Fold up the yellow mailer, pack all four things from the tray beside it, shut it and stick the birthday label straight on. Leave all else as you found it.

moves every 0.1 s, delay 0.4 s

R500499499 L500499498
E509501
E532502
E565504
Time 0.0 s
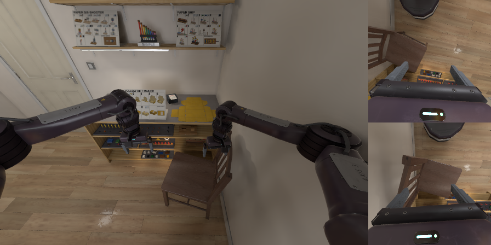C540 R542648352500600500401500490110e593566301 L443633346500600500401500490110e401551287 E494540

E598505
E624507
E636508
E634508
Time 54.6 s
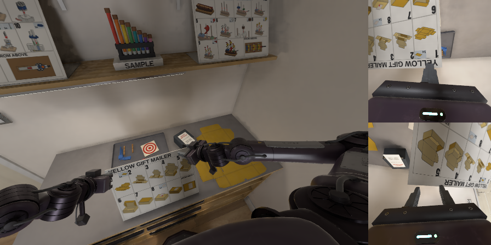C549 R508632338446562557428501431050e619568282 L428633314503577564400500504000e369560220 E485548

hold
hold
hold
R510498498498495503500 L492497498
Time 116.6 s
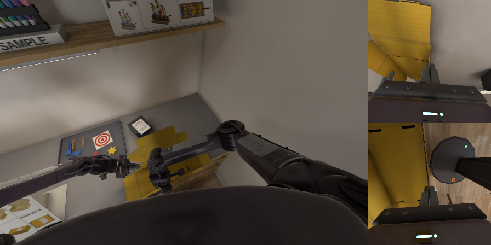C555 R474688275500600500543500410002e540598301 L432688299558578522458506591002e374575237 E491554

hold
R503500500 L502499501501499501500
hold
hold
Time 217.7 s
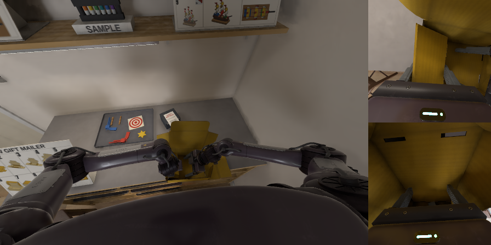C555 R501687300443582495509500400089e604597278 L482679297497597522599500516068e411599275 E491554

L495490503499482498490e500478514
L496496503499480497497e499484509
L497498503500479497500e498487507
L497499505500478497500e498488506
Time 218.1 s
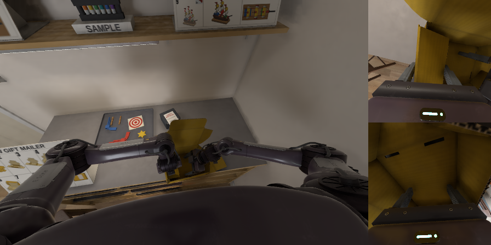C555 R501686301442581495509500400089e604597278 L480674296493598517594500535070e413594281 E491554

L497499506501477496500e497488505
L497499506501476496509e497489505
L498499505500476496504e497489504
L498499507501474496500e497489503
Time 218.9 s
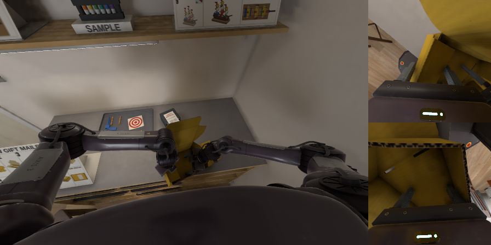C555 R501686302443582494510500400087e603597279 L478674294492600506567501574075e414581288 E491554

L497498518504463496500e490496497
L496498520505461496490e486501493
L496498517505463496500e485504492
L498501504502471497500
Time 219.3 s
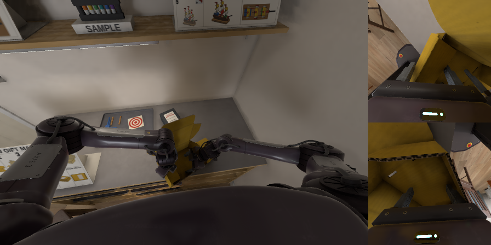C555 R501686304443582494510500401084e603597280 L478675292493600501551503586076e415577290 E491554

L499501505502474497500
L499500508502475497500
L501499510502481497500
L502497512503486497514
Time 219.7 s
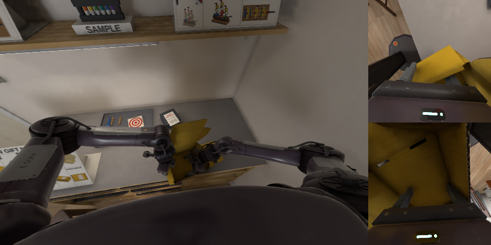C555 R502687301443582494510500400088e604597279 L477675295497600500516501599069e411578288 E491554

hold
hold
hold
L502495510503488495503
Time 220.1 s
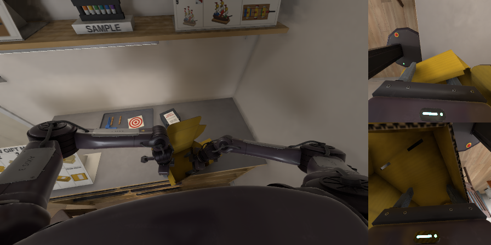C555 R502686302443582494510500401087e604597279 L476676294497600497501503600070e411580287 E491554

L501497506502490496491
hold
L501498504
hold
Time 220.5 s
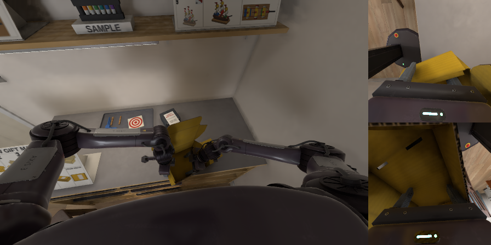C555 R502687300444582493511499401089e604597279 L476675296497600499498501600085e410580287 E491554

hold
hold
L501498504502496497492
L501497504502501498500
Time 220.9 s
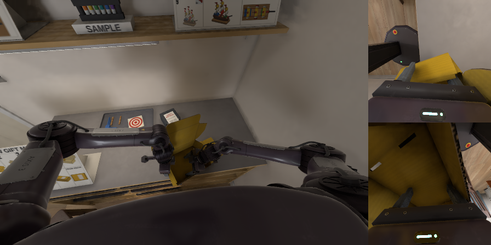C555 R501686301443582494510500401089e604597279 L476675296498600499495501600074e410580287 E491554

L501497504503507499500
L501497504503511500500
L500498503503513501500
L500498501503514501500
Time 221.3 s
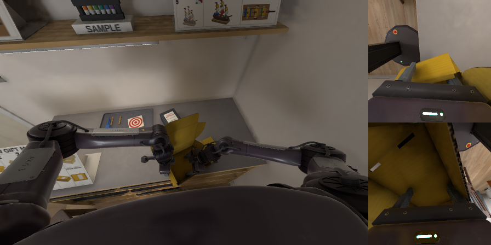C555 R501686301443582495510500400089e604597278 L476675296498600498496502600070e410580287 E491554

L500498499502515501500
L501498499502515502500
L501498499502515502500
L501498499501515502500e506493505
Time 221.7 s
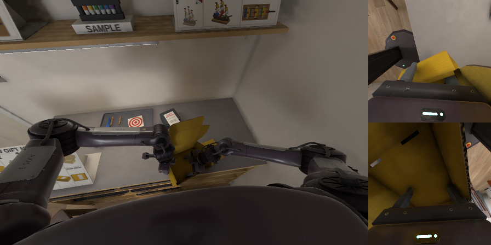C555 R501687300443582495510500400090e604597278 L477674297497600502516499599066e411578289 E491554

L501498499501515502500e507493505
L501499499501516502500e506495504
L501499498502516502500e505496504
L500498498502515502500
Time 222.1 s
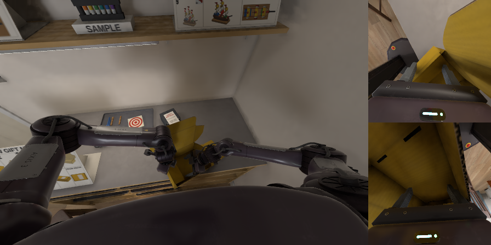C555 R502687300443582495510500400090e604597278 L477674297495600505536497593066e413577290 E491554

L501498498501515502500
L501498499501516502500
L500498499501516502500
L500498499501516502500
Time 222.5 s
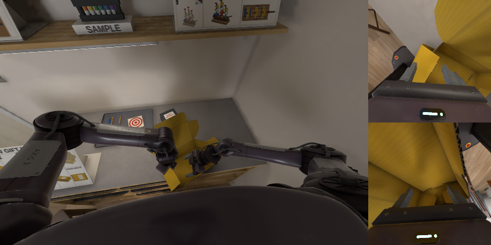C555 R502687299443582495510500400090e604597278 L478673297493599509560497580066e416574292 E491554

L501498499502516502500
L501498499502515502500
L501499499501515502494
L502504499502515501500
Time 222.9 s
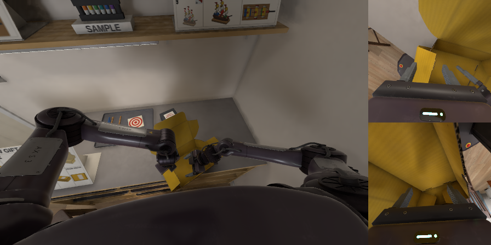C555 R502687300443582495510500400090e604597278 L479673297493599512578498563066e418572293 E491554

L503509500503515501500
L504512500503515501504
L504513500503515501500
L504512499503515500500e505499501
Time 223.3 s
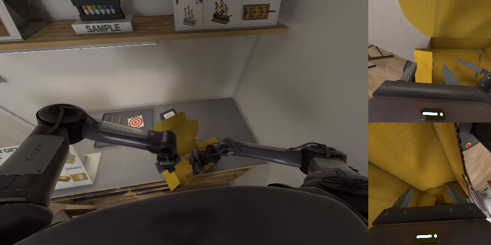C555 R502687300443582495510500400090e604597278 L479672297493599515589500545066e419571294 E491554

L503512500503514500494
L501516500502509500500
L500523499
L499530500499500497500
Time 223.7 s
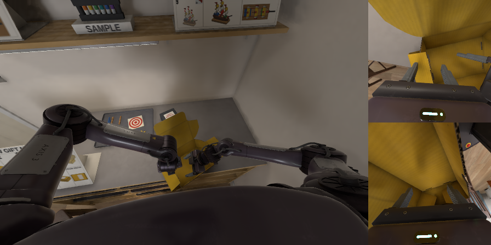C555 R502687300443582495510500400090e604597278 L481677297495598521597500523060e421572295 E491554

L500501503500500500500
R500501503 L502499504
hold
L500503498499500497500
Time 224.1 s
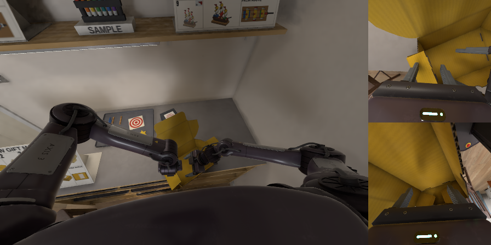C555 R502688301443582495510501400090e603598281 L481680299493596527599504510056e424573298 E491554

hold
hold
L500502498499500498504
hold
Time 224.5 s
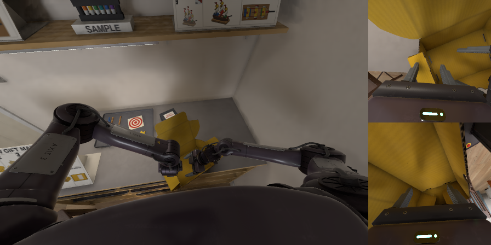C555 R501688300443582495510500400090e604597278 L481678297492596527599506510054e425572295 E491554

hold
R499500499500500500480 L495495497501499495500
L489487495504499491504
L485482494505499490497
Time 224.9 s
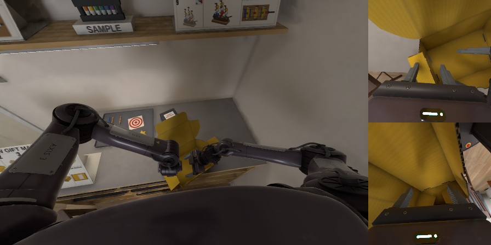C555 R502687300443582495510500400090e604597278 L481679298492596527599506509054e425572296 E491554

R499499499501499499500 L485483493505498491500
R503502502502496494500 L482492498505498490500e454490477
R507506505503492490500 L479500505506499489500e444496464
R507508507504491488500 L475503508507499489500e444499456
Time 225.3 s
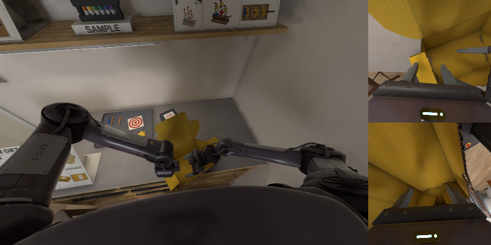C555 R501688299443582495510500400090e603597278 L478676297498596529600499510058e417570294 E491554

R507507508505491487500 L474503508507498488500e451501452
R508506507505490487500 L475503508507498488500e459504451
R509507507504490487500 L476504508507499489500e467508452
R509507507504490487500 L476505508508499489500e474509453
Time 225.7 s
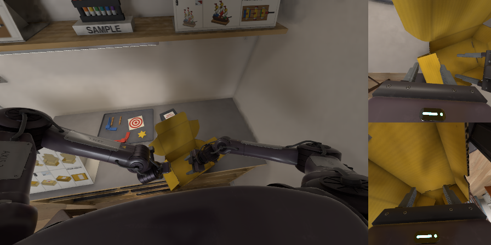C555 R503690301452587493518502402070e600598282 L469673297513592538598482512055e392566279 E491554

R509506507504491487500 L476504509508499488500e480508455
R507505507504491487500 L474503509507499488500e485506460
R508506506504490487500 L474504508507499489500e489506465
R508506508505490487500 L476504508507498489500e494507471
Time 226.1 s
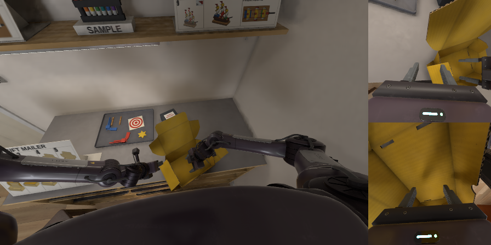C555 R507692305468595494531504405070e595598287 L460674301525585546593466512055e380568263 E491554

R508507507504491488500 L478504506507498490500e497506479
R505509505503495493500 L487502503504499494500e499504489
R503511502 L496500501
R502507500500500500500
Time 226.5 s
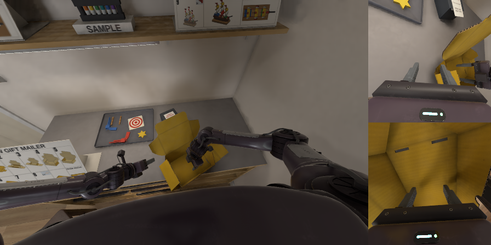C555 R511695309491600497547502412070e584599295 L448676305539573557585448509055e373571242 E491554

R502503499
hold
hold
hold
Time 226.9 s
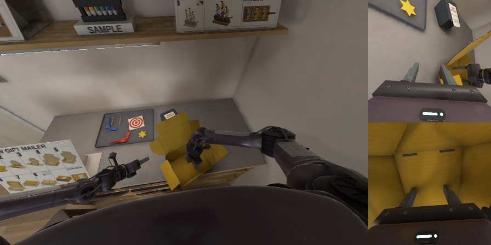C555 R513700311500600501553501415070e581600296 L443678307543567561581441507055e373572239 E491554

hold
L502499500
L503499500
hold
L502500499
hold
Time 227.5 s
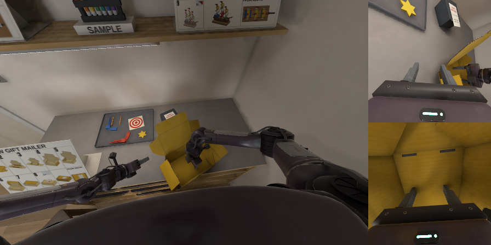C555 R512700311500600500553500415070e580600296 L443678307543567561581441507055e373572239 E491554

hold
R495502497500504500500
R488502495500509500500
R484502493500510500500
R483502492501510500500
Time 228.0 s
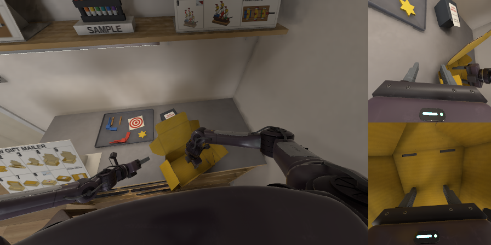C555 R512700311500600500553500415070e580600296 L443678307543567561581441507055e373573239 E491554

R483502492500510500500
R484502492500511501500
R485502493500511501500
R485502492500511500500
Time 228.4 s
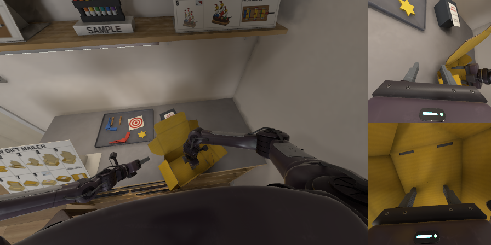C555 R507700309501600500543500410070e575603296 L443678307543567561581441507055e372573239 E491554

R485502493500511500500
R485502494500510501500
R485502495500510501500
R487502495500510500500
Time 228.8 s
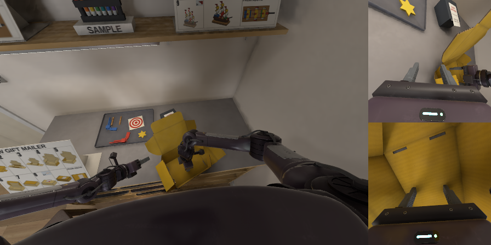C555 R501700307500600500530500404070e571605295 L443678307543567561581441507055e373573239 E491554

R492502496
hold
hold
hold
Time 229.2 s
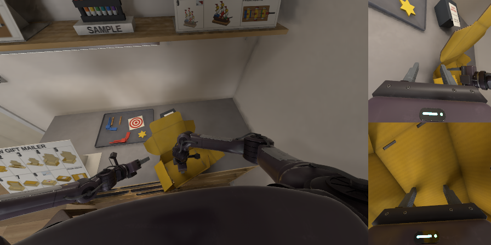C555 R494700304500600500512500401070e564609293 L443678307543567561581441507055e373573239 E491554

R506493497500494500480
R511484494500488500500
R513479495501486501500
R513479495501485501500
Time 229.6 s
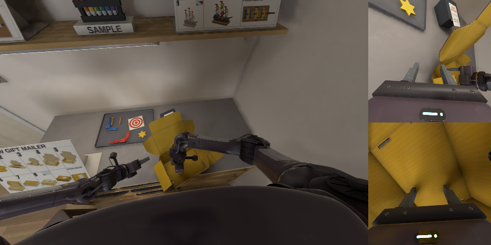C555 R493700304501600500509500400070e564609293 L443678307543567561581441507055e373573239 E491554

R513479496500485500500e510485512
R513479496500485499500e509480517
R513479495500486499500e509479516
R513480493500487500490e510479514
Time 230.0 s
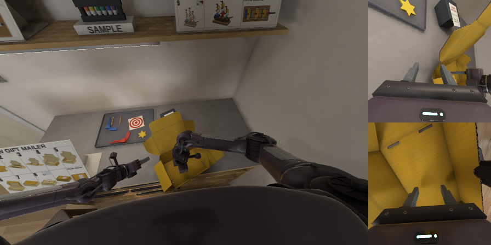C555 R497693302500600501526501403051e569607294 L443678307543567561581441507055e373573239 E491554

R517486489502492501500e516479510
R520491484504497503500e523485502
R521493481505500504500e527492494
R522493481506500504500
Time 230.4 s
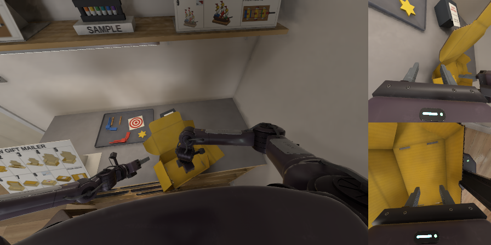C555 R502684300500600501547501412043e573599299 L443678307543567561581441507055e373573239 E491554

R522493481506500503500
R520495483505500503500e528497483
R511508491503500502500e519502485
R503521499
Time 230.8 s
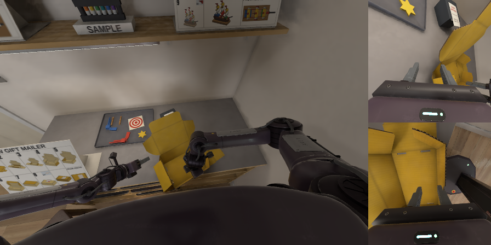C555 R512679292495599509551510415040e587592299 L443677307543567561581441507055e373572239 E491554

R500527502
R499526502
R500516501
hold
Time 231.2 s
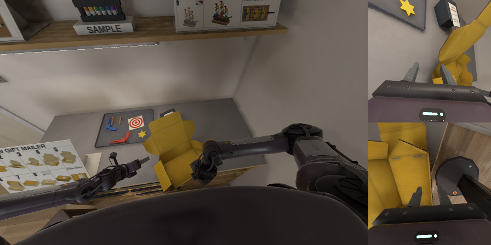C555 R516682289492599514550516415040e594593294 L443677307543567561581441507055e372573239 E491554

hold
hold
R501499500500500500460
hold
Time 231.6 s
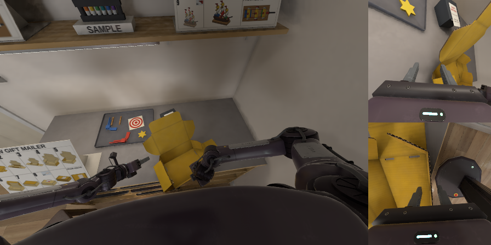C555 R516690289492599514551516415040e594594292 L443677307543567561581441507055e373572239 E491554

R500500499
hold
hold
hold
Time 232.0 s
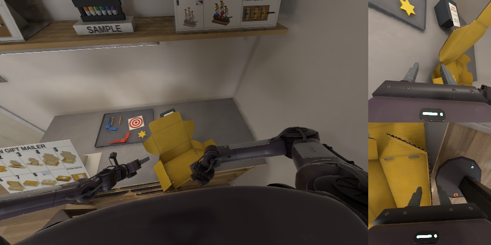C555 R516690289492599514551516415040e594594293 L443677307543567561581441507055e373572239 E491554

hold
hold
hold
hold
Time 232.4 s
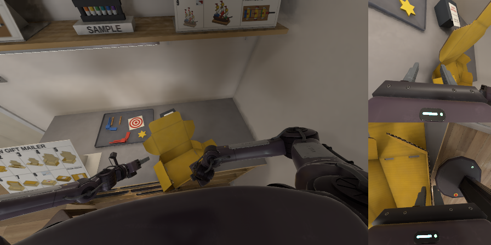C555 R516690289492599514551516415004e594594293 L443677307543567561581441507055e373573239 E491554

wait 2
R492499496500505500500
R483499493500510500500
R479499492500511500500
R480499492500511500500
R480499492500512500500
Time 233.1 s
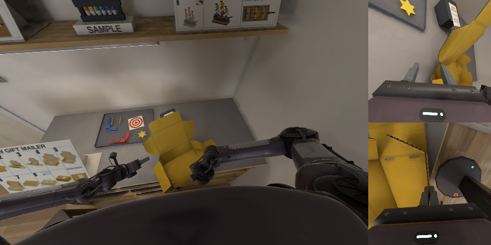C555 R515690289493599514548516414002e592596293 L443677307543567561581441507055e372573239 E491554

R481498492501512500500
R482498492500511500500
R482499492500511500500
R481500492500511500500
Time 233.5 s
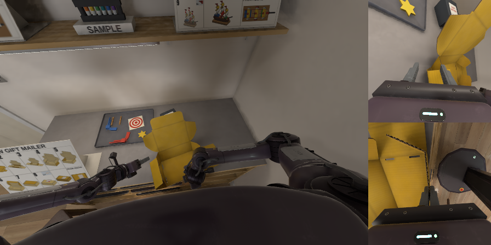C555 R506689285495599515531516406002e583604291 L443677307543567561581441507055e373573239 E491554

R483499493500510500500
R490499495500506500500
hold
hold
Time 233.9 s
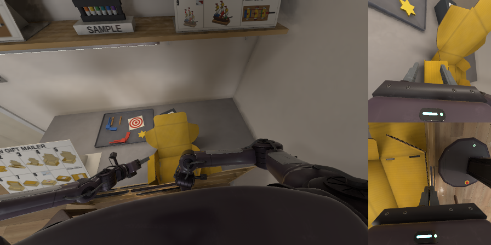C555 R498689282498599516516516403002e575609289 L443677307543567561581441507055e373572239 E491554

hold
hold
hold
R501500500
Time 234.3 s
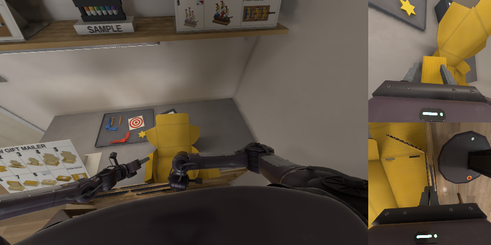C555 R494689281499599516509516402002e569613287 L443678307543567561581441507055e373573239 E491554

R502500500
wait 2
R501500499500501500500
R501500499500501500532
R501499499
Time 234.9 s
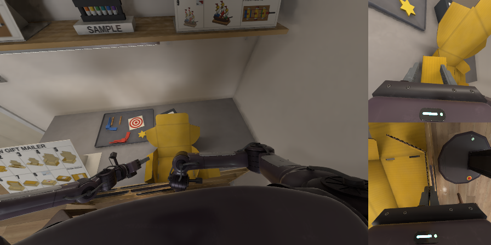C555 R495689281499599516509516402002e569613287 L443677307543567561581441507055e373573239 E491554

hold
hold
hold
hold
